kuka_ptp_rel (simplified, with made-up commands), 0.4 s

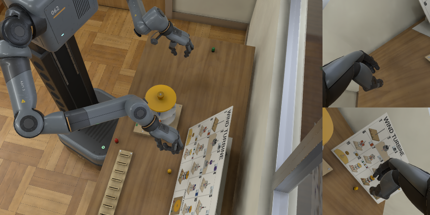R joints 39 47 -57 100 21 -61 35, 637 -158 172, 15 -28 -95, 91 42 2, 30, tips 17 24 123, 26 70 125, 6 70 124, -13 40 67. L joints -12 42 -29 132 -7 -83 70, 435 261 156, 3 2 -100, -89 -46 -3, 30, tips 17 -23 124, 26 -70 125, 6 -70 124, -13 -40 67. Torso joints 757. Base. Camera 904 -566 1337, -29 40 -87, 84 55 -2

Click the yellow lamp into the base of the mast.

R: PTP_REL {A1 -1.87, A2 -4.13, A3 -3.54, A4 -16.08, A5 -5.01, A6 15.45, A7 -4.85}
L: PTP_REL {A1 0.02, A2 -0.02, A3 -0.05, A4 0.01, A5 -0.05, A6 -0.04, A7 0.01}
L: GRIP(30.2)
